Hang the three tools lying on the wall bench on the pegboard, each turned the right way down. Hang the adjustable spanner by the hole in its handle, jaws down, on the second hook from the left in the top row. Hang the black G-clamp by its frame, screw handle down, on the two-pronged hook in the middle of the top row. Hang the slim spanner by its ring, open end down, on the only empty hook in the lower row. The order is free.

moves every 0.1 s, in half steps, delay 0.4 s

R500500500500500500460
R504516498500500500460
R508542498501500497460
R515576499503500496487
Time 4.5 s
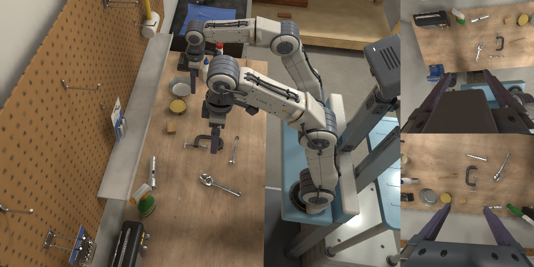C557 R499736461500600500487500401080e571668452 L514686366500600500513500599080e576660358

R520610499502500495500
R524632498503500494500
R528644497503500494500
R532648496503500494500
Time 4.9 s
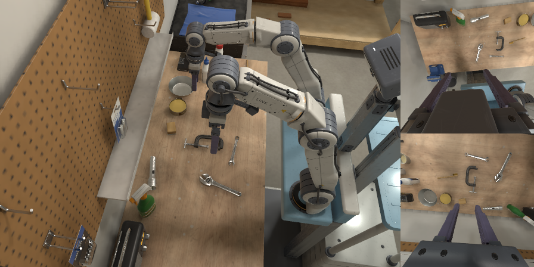C557 R499739461501600500487500401034e571668452 L514686366500600500513500599080e576660358

R534650495
R535650497503500496500
R535650497503498496500
R537648496504498495500
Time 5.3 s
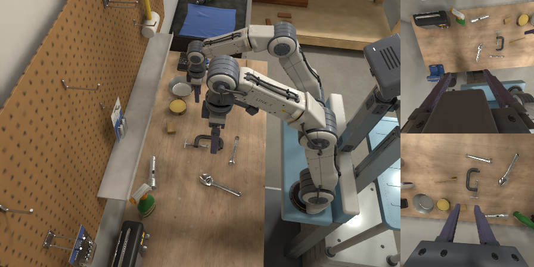C557 R503759460504600502487502401034e569669452 L514686366500600500513500599080e576660358

R537648496
R537648496503500496500
R537648496
R535646497501500497500
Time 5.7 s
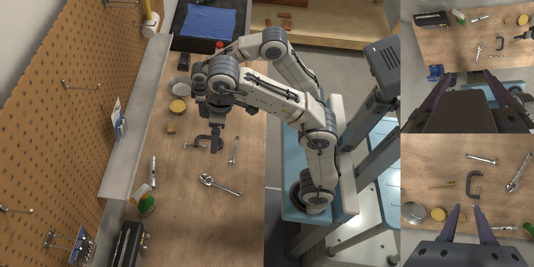C557 R509785460507600504488504401034e561676452 L514686366500600500513500599080e576660358

R532644496502498499500
R523624497
R517598498
R508564498
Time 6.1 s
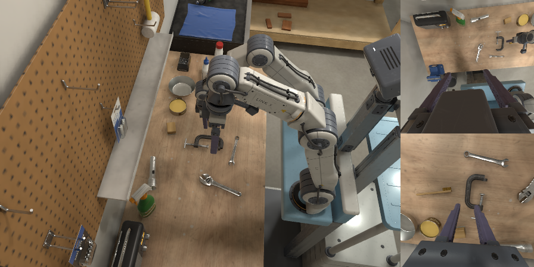C557 R514808460509599505488506401034e551685452 L514686366500600500513500599080e576660358

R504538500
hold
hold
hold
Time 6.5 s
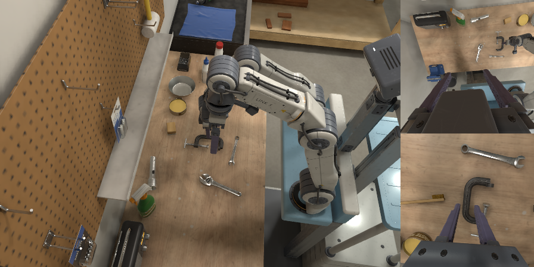C557 R517825459509599505489506401034e544694453 L514686366500600500513500599080e576660358

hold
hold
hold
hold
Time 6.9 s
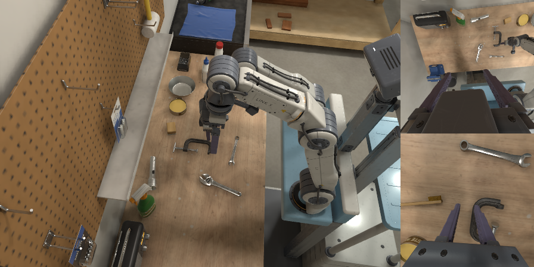C557 R518828459509599506489506401034e542698453 L514686366500600500513500599080e576660358

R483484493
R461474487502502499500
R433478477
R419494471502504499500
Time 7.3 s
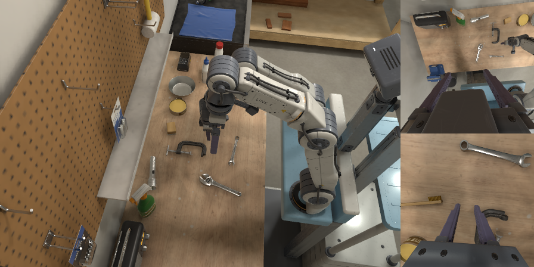C557 R518828459509599505489506401034e542698453 L514686366500600500513500599080e576660358

R427510473
R446518479
R467516488
R481512494
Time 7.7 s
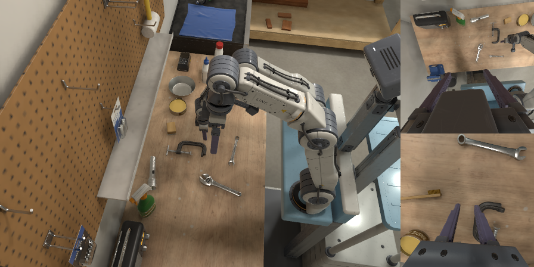C557 R510825456509599506488507401034e542699450 L514686366500600500513500599080e576660358

hold
hold
hold
hold
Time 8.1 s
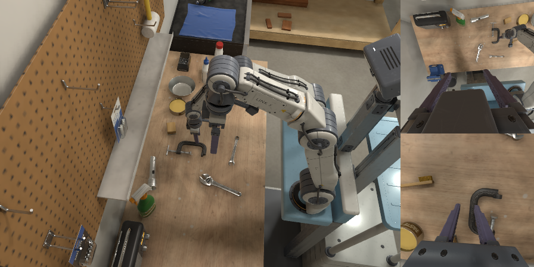C557 R503828454510599506487508401034e539704449 L514686366500600500513500599080e576660358

R484500491
R469500485
R462500480498498501500
R466502484
R476500490
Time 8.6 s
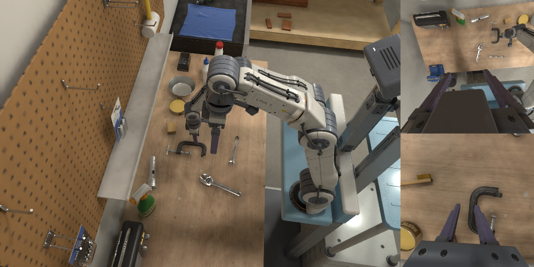C557 R502828454510599506487507401034e539705449 L514686366500600500513500599080e576660358

R486500494
hold
R496500497
R499500498
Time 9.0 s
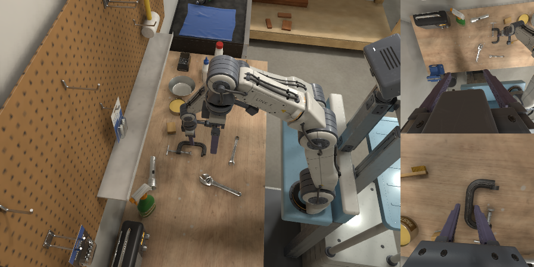C557 R497828451509599506488507401034e537708447 L514686366500600500513500599080e576660358

hold
hold
R500500500
R500504500
R500510500
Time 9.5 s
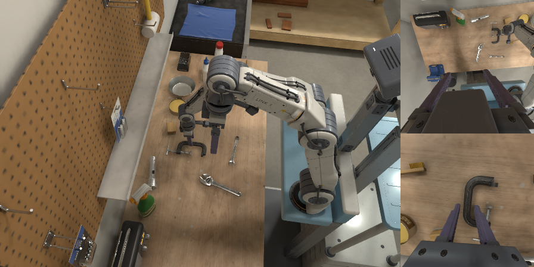C557 R496828450509599506488507401034e537709447 L514686366500600500513500599080e576660358

R502514499
R502516499500498500500
R502514499
R500516500
R501516502
R501516502
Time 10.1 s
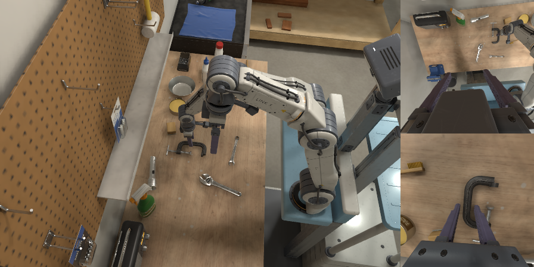C557 R496830450509599506488507401034e536710447 L514686366500600500513500599080e576660358

R501516502
R500514500
R500516500
R500516500
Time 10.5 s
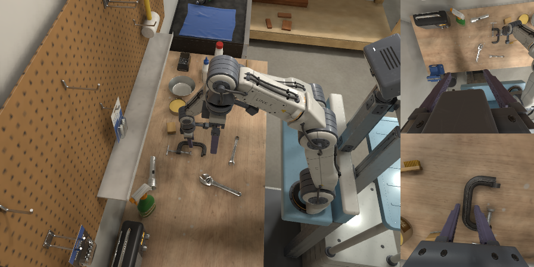C557 R496832450509599506489507401034e536712447 L514686366500600500513500599080e576660358

R502516499
R500516500
R500500500
hold
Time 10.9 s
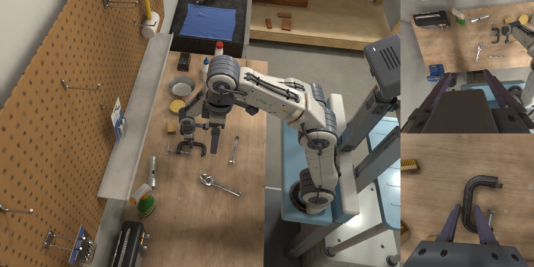C557 R496835451509599506489507401034e535714447 L514686366500600500513500599080e576660358

hold
hold
hold
hold
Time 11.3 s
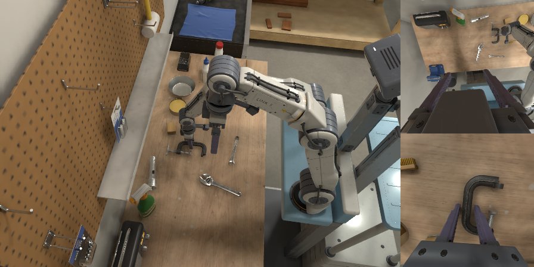C557 R496835451509599505489506401034e535714447 L514686366500600500513500599080e576660358

hold
hold
hold
R500498500500500500466
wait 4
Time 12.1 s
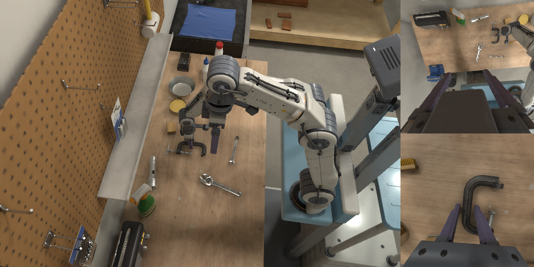C557 R496835451509599506489507401021e535714447 L514686366500600500513500599080e576660358

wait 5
R499494498 L500496500
R499484498e500486500 L500486500e500486500
R499468498e500470500 L500470500e500470500
R500448500500500500500e500452500 L502452499e500454500
R500434500e503438501 L502436499e494448501
R500424500e505430502 L500430500e494446501
R500426500e503430501 L500434500e494442501
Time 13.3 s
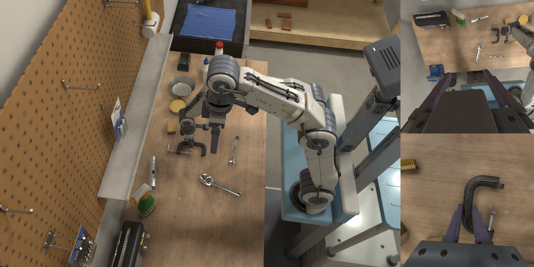C557 R496835450510599506489507401021e535714447 L514686366500600500513500599080e576660358

R500430500498500501500e503432501 L500436500e498440501
R500434500e501436502 L500438500e500440500
R500436500e501436502 L500438500e500438500
R500436500e500438500 L502440499e502438499
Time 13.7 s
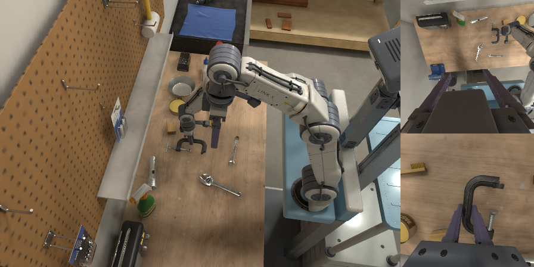C557 R496826450510599506489507401021e535705446 L514677366500600500513500599080e575653358

R500438500e500440500 L502442499e502440499
R500440500e500442500 L500442500e502442499
R500446500e498446501 L500448500e506440499
R500458500e497458499 L500460500e511444499
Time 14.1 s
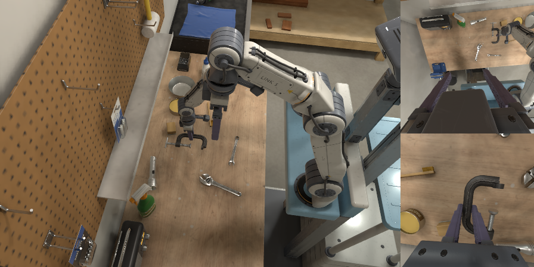C557 R496815451510599506489507401021e536693447 L514666366500600500513500599080e575641358

hold
hold
hold
hold
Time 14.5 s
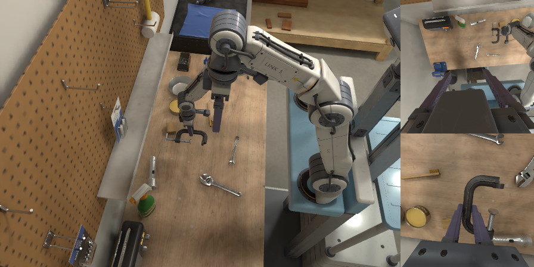C557 R496806451510599506489507401021e535684447 L514657366500600500513500599080e575632358

R499494498
hold
hold
R503486501504492498500
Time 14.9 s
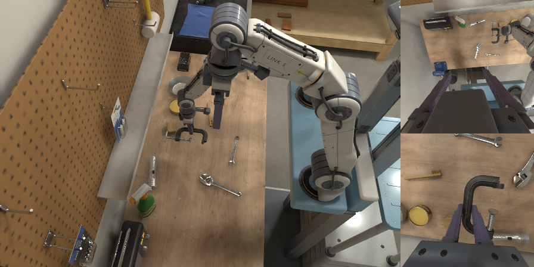C557 R496804451510599506489507401021e535683447 L514655366500600500513500599080e576630358

R505474502508484498500
R510456502516474496500
R513442500522466495500
R515432499527460495500
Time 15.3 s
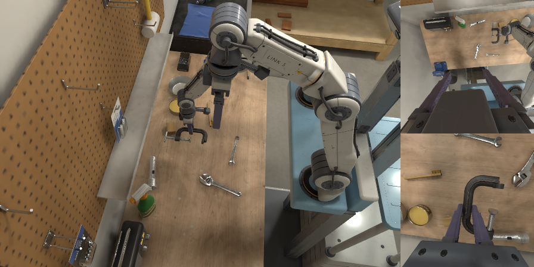C557 R496804450510599506489507401021e535683447 L514655366500600500513500599080e576630358

R515426499528458494500
R517422498530458493500
R516416496530458493500
R515412494531458495500
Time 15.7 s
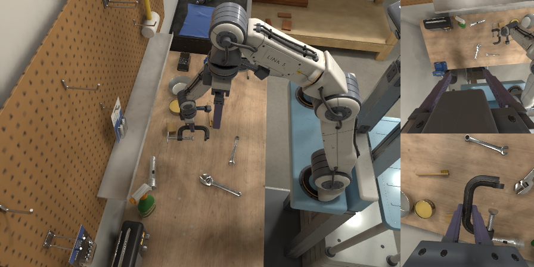C557 R497798451510598516503516401021e536679444 L514655366500600500513500599080e576630358

R514410492531460495500
R512406493534460495500
R508404494534460495500
R505400493534460495500
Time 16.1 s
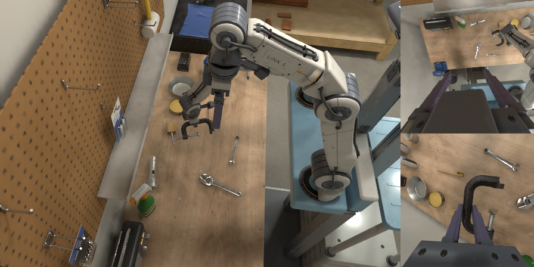C557 R500786450508594534526531409021e541671437 L514655366500600500513500599080e576630358

R502396490532460496500
R497392490533460498500
R494388489533460498500
R492384489534458500500
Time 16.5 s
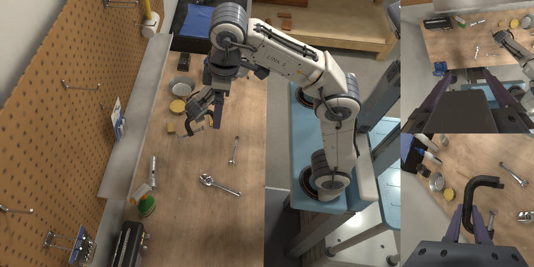C557 R502770449499585553548547426021e548661428 L514655366500600500513500599080e576630358

R489382488534460500500
R488378486534460500500
R485376485534460500500
R484374483534460500500
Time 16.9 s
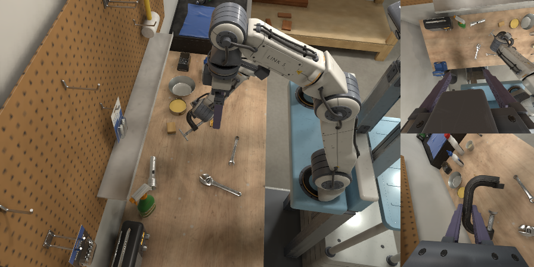C557 R501756448489576564561557444021e554655425 L514655366500600500513500599080e576630358

R482374483534460500500
R482374483535460502500
R481372481535462502500
R482372480535462502500
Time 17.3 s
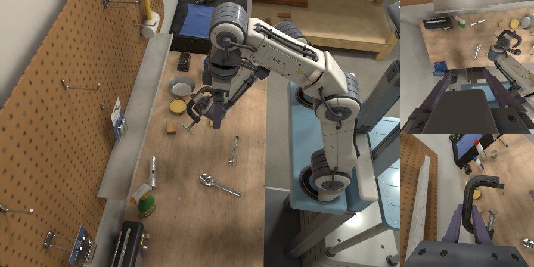C557 R499735446471561574571565474021e565646422 L514655366500600500513500599080e576630358

R481372478535462502500
R481374476537462501500
R480376475538462502500
R478378476538462502500
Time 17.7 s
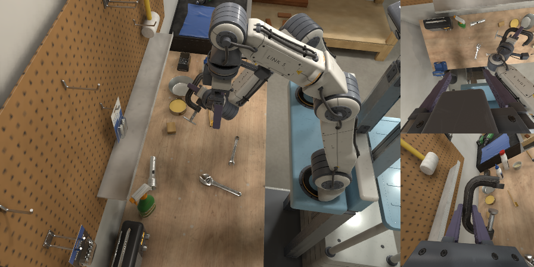C557 R496718443456549576573568498021e572641423 L514655366500600500513500599080e576630358

R478378476536462503500
R477380474538462502500
R476382472538462502500
R474384473538462502500
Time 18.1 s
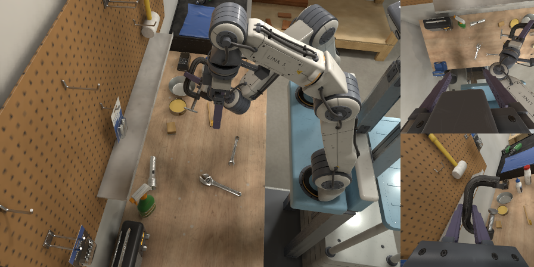C557 R492696439439532572569565530021e582634426 L514655366500600500513500599080e576630358

R473386471538462502500
R470390473538462502500
R468392474538464502500
R463396474540464503500
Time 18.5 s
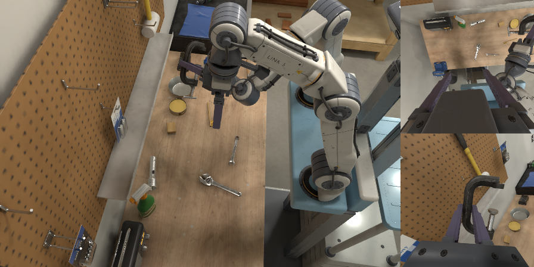C557 R489680436426519564561559553021e588631429 L514655366500600500513500599080e576630358

R462400475540464503500
R459406474540464503500
R455410476541466501500
R454416477541466501500
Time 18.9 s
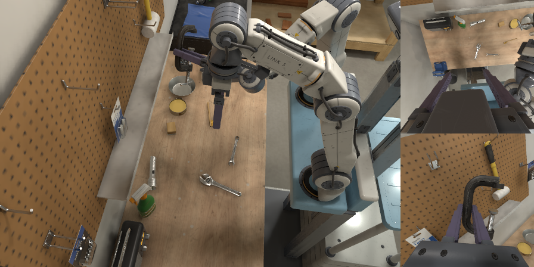C557 R483662431413505549546545577021e596628435 L514655366500600500513500599080e576630358

R450422479541468501500
R448432483541468501500
R448442487538470500500
R455458492531476499500
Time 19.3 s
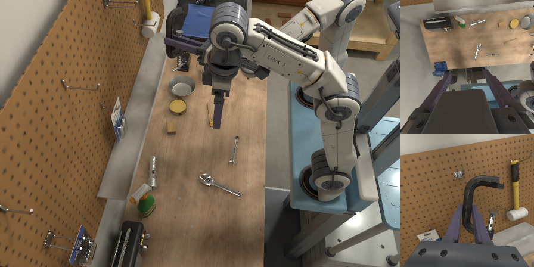C557 R476648427405496531529527592021e599627439 L514655366500600500513500599080e576630358

R464472497524482498500
hold
R488492499
hold
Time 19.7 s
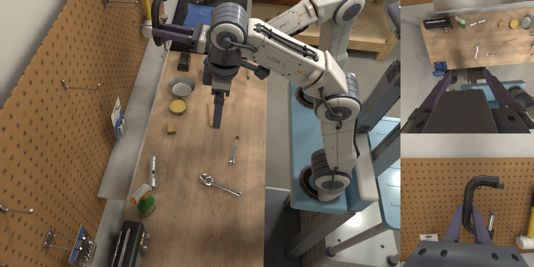C557 R468638424401491514513507599021e598627441 L514655366500600500513500599080e576630358

R500498500502500499500
R500498500
hold
R500496500503500501500
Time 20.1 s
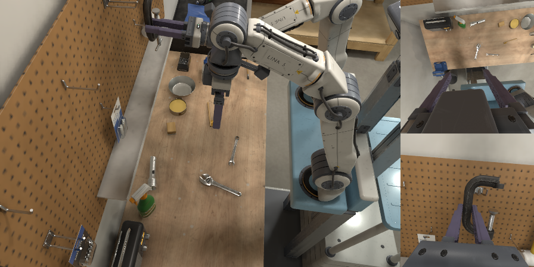C557 R465637424401491509509501600021e597627441 L514655366500600500513500599080e576630358

hold
hold
hold
R495498503
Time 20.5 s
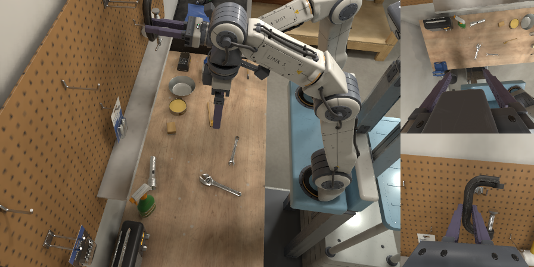C557 R465636424401491509509500600021e597627441 L514655366500600500513500599080e576630358

R485498506
R475498509
R466496509
R456498510
R444498510
R439504510
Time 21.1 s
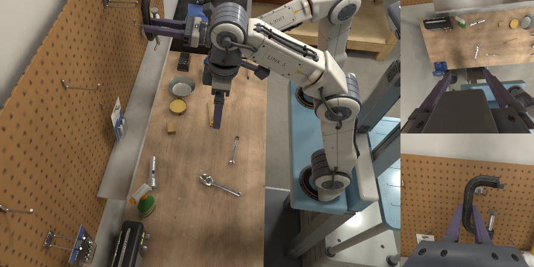C557 R464637425401491509509500600021e596628441 L514655366500600500513500599080e576630358

R440508507503500501500
R449518507
R458526507
R472528503
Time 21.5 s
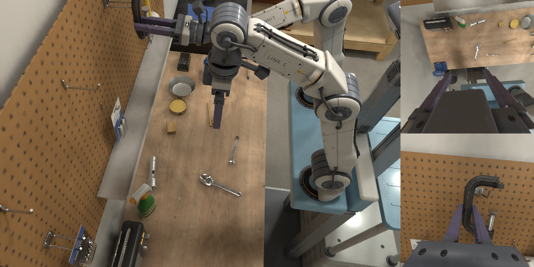C557 R457637426401491509509500600021e591629440 L514655366500600500513500599080e576630358

R483524502
R494518501
R498512501
hold
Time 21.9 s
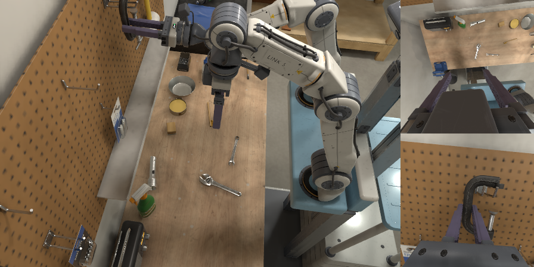C557 R449640427401491508509500600021e583632439 L514655366500600500513500599080e576630358

hold
hold
R500502500500500500525 L501526506501502497466
L501556511499502494500
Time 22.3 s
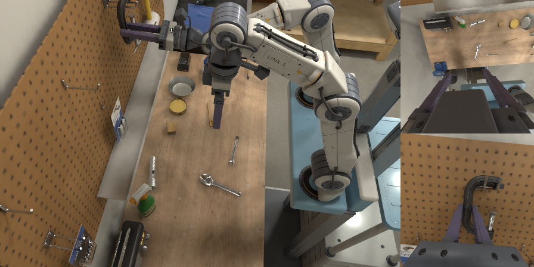C557 R447643428401491509509500600021e580633438 L514655366500600500513500599080e576630358

L502594517499504489500
L501620520497506486500
L503638523499508485500
R504500498 L504646525499508485500
R517502498 L507650526499508485500
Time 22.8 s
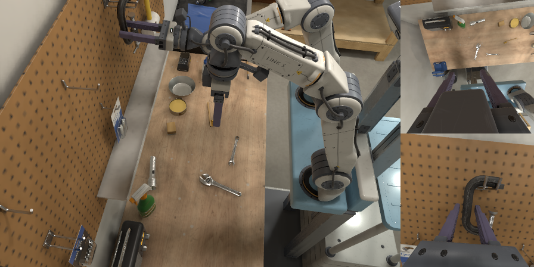C557 R447643428401491509509500600046e580633438 L514660367502600500513500599046e578629358

R538504495 L508652523500506487500
R567506494 L509652525500506487500
R588508491 L511650524498506488500
R604508490 L512650523498506488500
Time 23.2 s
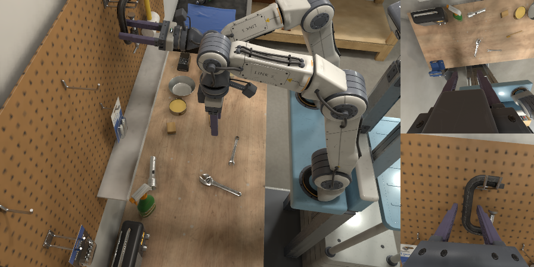C557 R447643428401491509509500600046e581633438 L514681370510599498517500599046e579629359

R608510490 L514650522499508489500
R598510493 L516652521499508489500
R580508493 L517652523499508489500
R553506497 L519650522499506489500
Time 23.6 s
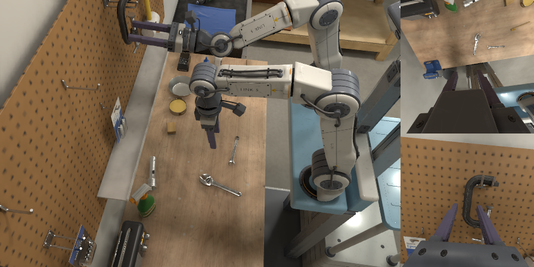C557 R455644427401491509509500600046e587630439 L515702373517599498520499598046e576630360

L519650522499506489500
L519650519500506491500
L521650518500506491500
L522650520501506493500
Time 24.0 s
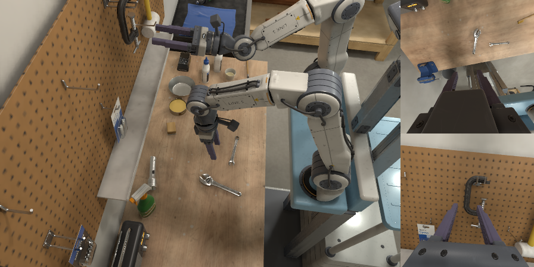C557 R472645425401491508509500600046e602626442 L518729377524597495524499597046e565635364

L525650521501508493500
L527650520501508493500
L527650522501508493500
L529648521499506494500
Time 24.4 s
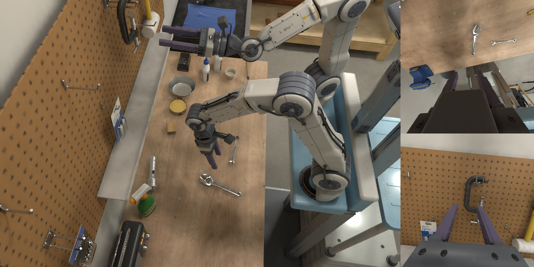C557 R474646425401491509509500600046e603626442 L521752380529595494528498596046e553643369

L530648522497506495500
L532648526498508496500
L535648527496508497500
L535648527497510499500
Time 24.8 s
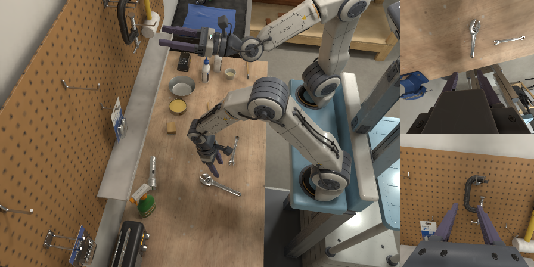C557 R474646425401491509509500600046e603626442 L524773383533594493531496595046e544653374

L534646525496510500500
L527644522496510502500
L523638517496510502500
L516614512
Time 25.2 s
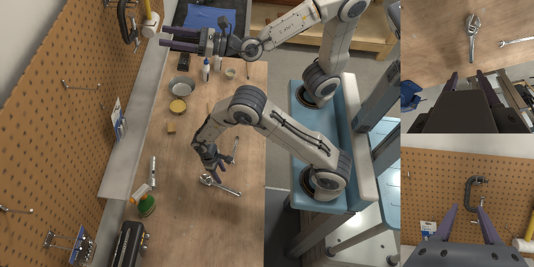C557 R474646425401491509509500600046e603626442 L530799388535593490535497594046e533674384

L511586508498506501500
L505552504
L503530501
hold
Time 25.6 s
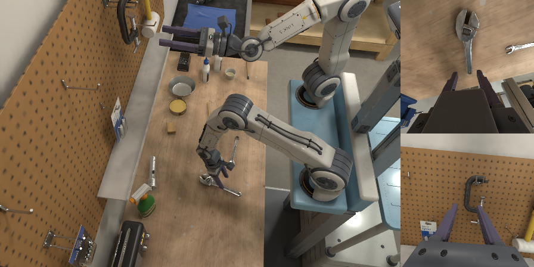C557 R474646425401491509509500600046e603626442 L534821391535593486540499592046e530694392

hold
hold
hold
L500500500
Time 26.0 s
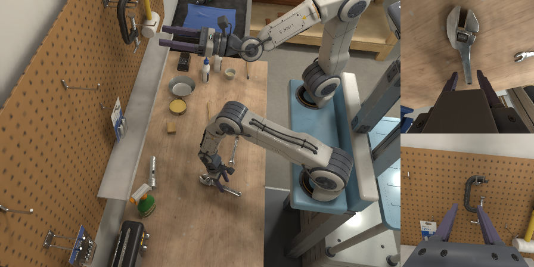C557 R474646425401491509509500600046e603626442 L535830392534593484542500591046e530700393

L498504501
L496508502
L496512505
L494514506
L496514505
L498514501
